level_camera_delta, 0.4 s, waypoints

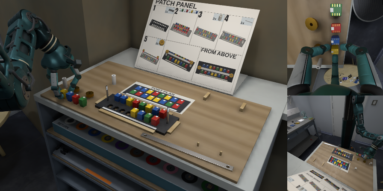R -269 430 758, 0 100 0, -90 0 -44, 30, tips 0 -24 152, 21 12 152, -18 11 151. Base. Camera 464, 0 51 86, 100 0 0

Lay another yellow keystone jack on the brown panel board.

R501484499500500500504t500498501i501500500m497502502 B500500500
